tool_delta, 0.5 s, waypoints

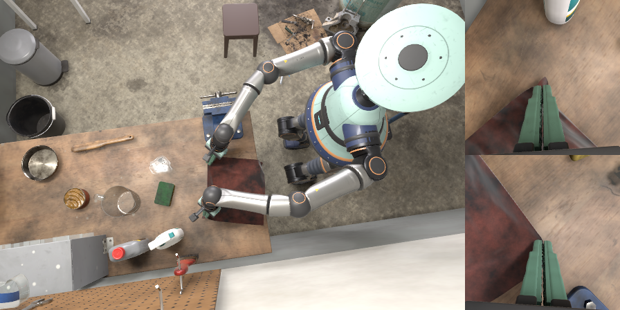R -86 1311 227, -29 91 -29, -75 -2 66, 2. L -96 1303 8, -16 95 -27, -76 5 65, 2. Camera 1353, 1 98 19, 100 -1 0

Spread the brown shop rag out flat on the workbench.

R522537518500532502499 L523537517495542499498
